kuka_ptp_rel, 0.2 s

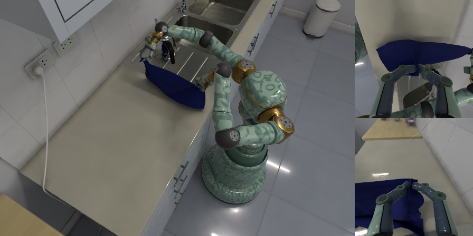R joints 107 73 -74 76 -59 60 -130, 518 -349 1054, 73 52 -45, 61 -79 8, 0, tips 0 -9 95, 0 1 92. L joints 118 10 -64 111 -90 92 59, 319 -110 1054, 37 -41 -83, 58 -60 55, 0, tips 0 8 94, 0 -1 91. Torso joints 245. Camera 602 538 1869, -15 -53 -84, -96 28 0

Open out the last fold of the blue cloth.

R: PTP_REL {A1 2.84, A2 1.77, A3 1.03, A4 -0.51, A5 1.62, A6 1.31, A7 -0.64}
L: PTP_REL {A1 3.49, A2 -1.92, A3 2.50, A4 -0.70, A5 -0.96, A6 -0.42, A7 2.62}
